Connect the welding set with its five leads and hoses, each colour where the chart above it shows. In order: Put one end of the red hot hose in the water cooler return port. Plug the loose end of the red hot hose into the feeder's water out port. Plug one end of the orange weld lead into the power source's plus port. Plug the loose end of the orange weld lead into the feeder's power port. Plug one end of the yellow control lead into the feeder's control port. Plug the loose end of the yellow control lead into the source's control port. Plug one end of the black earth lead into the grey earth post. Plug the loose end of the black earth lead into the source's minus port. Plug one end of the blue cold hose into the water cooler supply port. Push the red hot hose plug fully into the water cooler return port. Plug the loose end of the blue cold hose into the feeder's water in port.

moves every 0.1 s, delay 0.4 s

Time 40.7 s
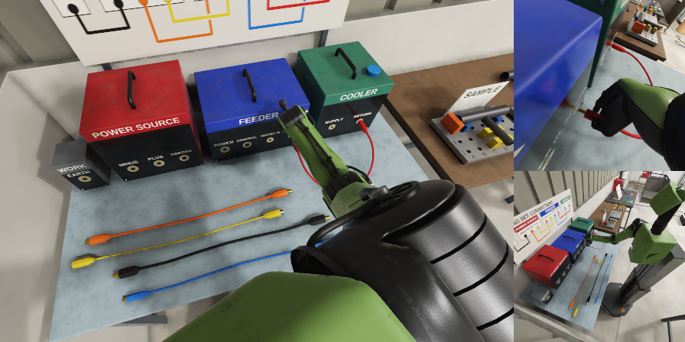C558 R538680395472594516594524524012t516535623i524561625m506561624r490543555e549619308 E467558

hold
hold
hold
hold
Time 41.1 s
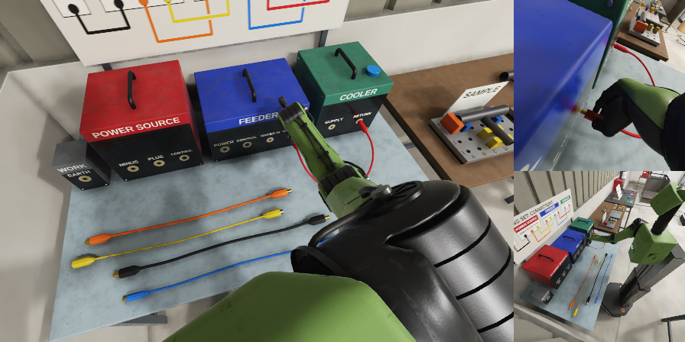C558 R537680398471594516594525524012t515535623i524561625m506561624r490543555e547618312 E467558

R498499504
R497498507500500501500
R496498508
R496498510501500501500
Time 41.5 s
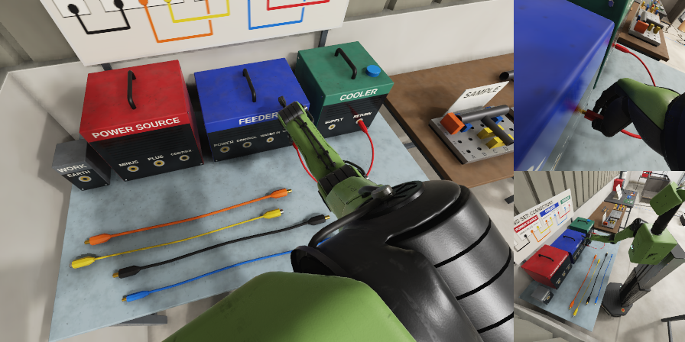C558 R537680398471594516594525524012t516535623i524561625m506561624r490543555e547617312 E467558

R495498511501500501500
R494498513501500501500
hold
hold
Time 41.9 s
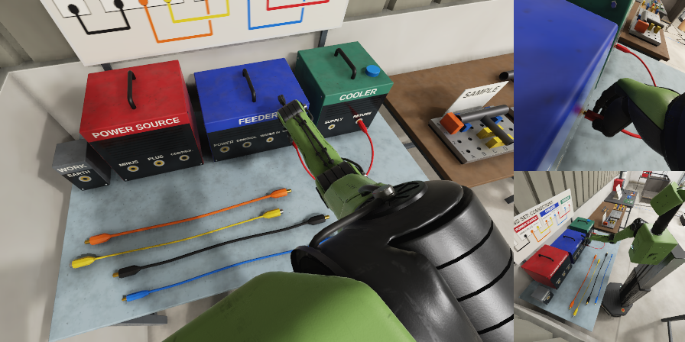C558 R537680399470594515594526523012t515535623i524561625m506561624r490543555e545617314 E467558

R498498504t506532484i497484494m500484492
R500499500
hold
R499499501501499500500
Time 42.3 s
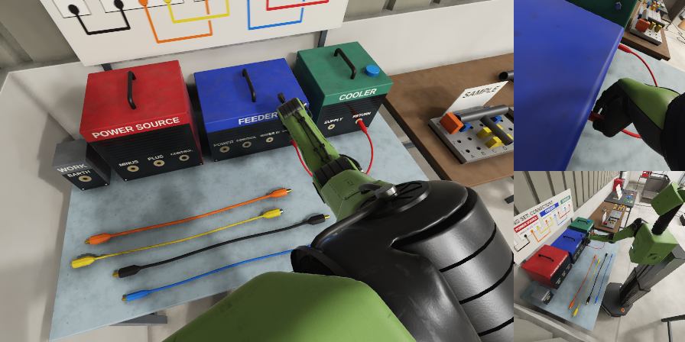C558 R536680401469594515594527523012t513535623i524561624m505561625r490543555e543615316 E467558

hold
hold
R499499499499500500500
R500499498499500499500
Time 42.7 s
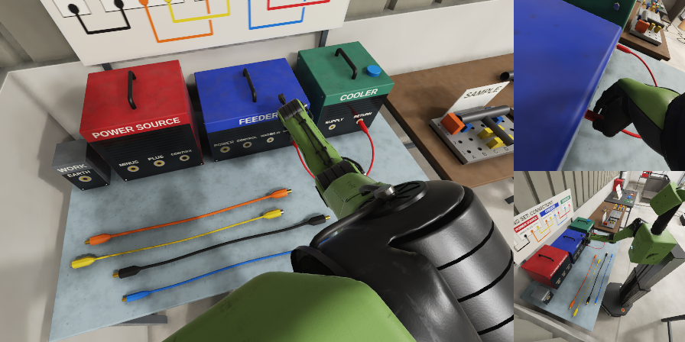C558 R537680400470594516594526523012t514535623i523561625m506562625r490543555e545616314 E467558

R500500497
Rt503524489i498487495m499487494
R500500499t501509497i499496498m500496498
R500499500t500499500i500501500m500501500
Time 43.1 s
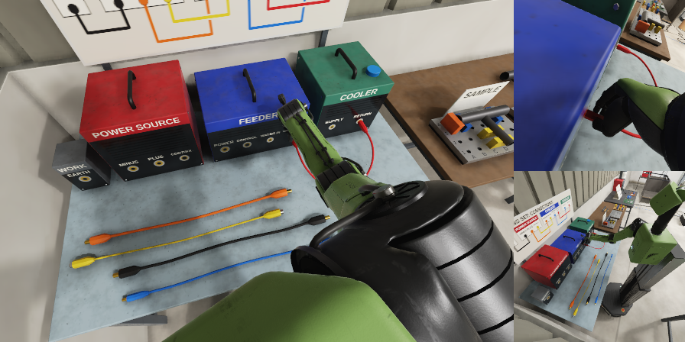C558 R537680399470594516594526523012t515535623i524561625m506562625r490543555e545616313 E467558

R501494499t500498500i500502500m500502500
R503489496499501498500t500497500i500503500m500503500
R507482489498501496500t500496500i500504500m500503500
R509478480497501494500t500493501i500505501m500505500r500498504
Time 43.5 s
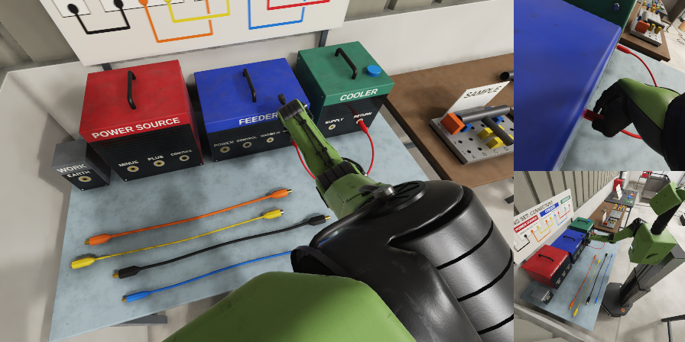C558 R537680399470594516594526524013t515534623i524562624m506562625r490543555e546616313 E467558

R510481469495501493500t500493501m500504500r500497506
R511487461494501493500i500503500r500498508
R511490457495501493500
R511491454495501493500i500501500r500500504
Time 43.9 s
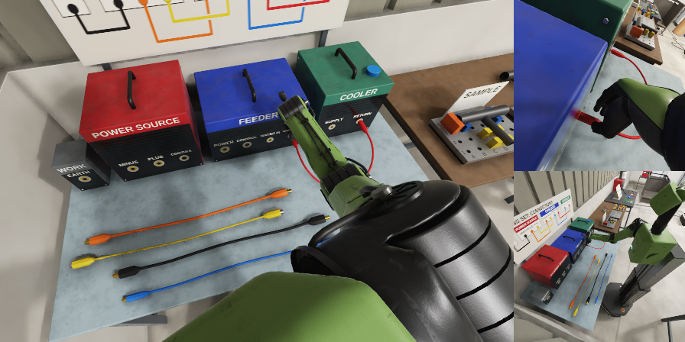C558 R539674396474596514595522522021t515530623i524566625m506566625r490543556e548617312 E467558

R510491453494501493500
R510491455495501494500
R508493463496501495500r500500501
R506496474497501497500
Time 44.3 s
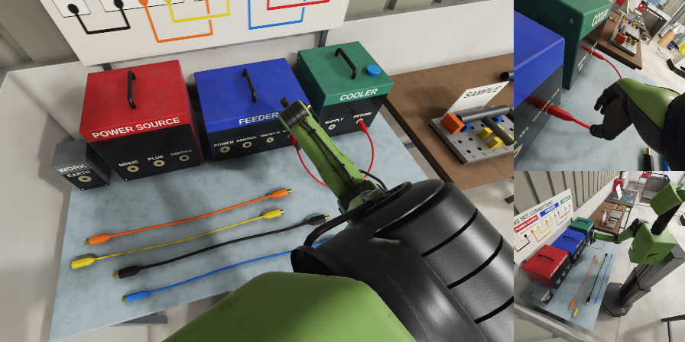C558 R544668379484598508597514519030t515524624i524569625m506569625r490540564e557620303 E467558

R503499487498500498500
hold
R499501500499500500500
hold
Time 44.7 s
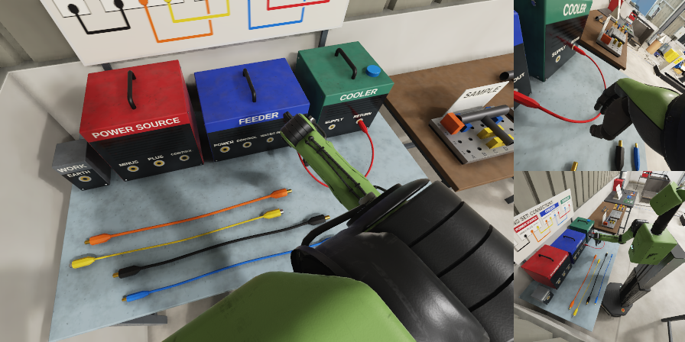C558 R548664362492600502598507518031t515524624i524570625m506569625r490540566e566622294 E467558

R500500500
hold
B498500502
B491500509
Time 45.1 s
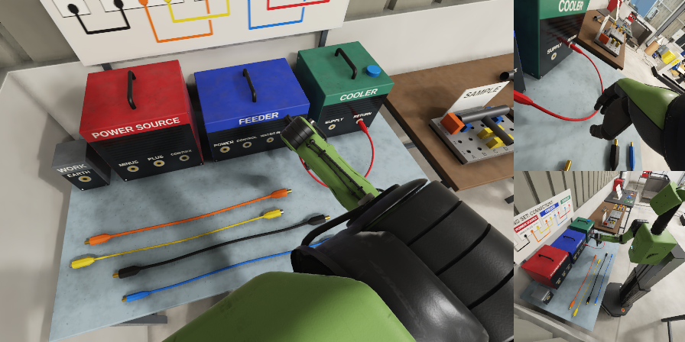C558 R549664360493600501598507518031t515524624i524570625m506569625r490540566e567622292 E467558

B481500521
B471499535
R500498497 B463498549
B454497559
B446496566
